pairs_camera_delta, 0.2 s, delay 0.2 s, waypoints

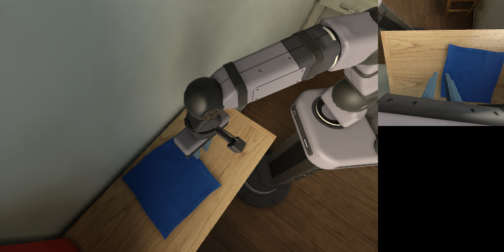R 33 71 585, 2 43 90, -75 60 -26, 24. Camera 1664, -2 -43 -90

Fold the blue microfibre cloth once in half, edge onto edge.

position x=+0 y=-1 z=+1 rotation rx=-0.1 ry=-0.1 rz=+0.0
